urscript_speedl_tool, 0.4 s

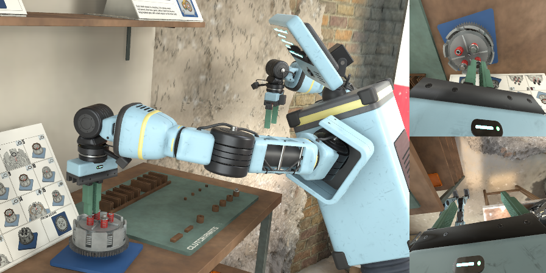R 292 411 2008, 0 100 0, 35 0 94, 100. L -222 474 1157, 0 100 0, -64 0 -77, 9. Base. Camera 602, 2 24 97, 100 -9 0

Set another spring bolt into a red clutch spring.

speedl(in_tool([0.000, 0.000, 0.000, 0.00, 0.00, 0.00]), a=5) # right
rq_move(23) # right
speedl(in_tool([0.000, 0.000, 0.009, 0.00, 0.00, 0.01]), a=5) # left
rq_move(255) # left
set_base([0.000, 0.000, 0.000])
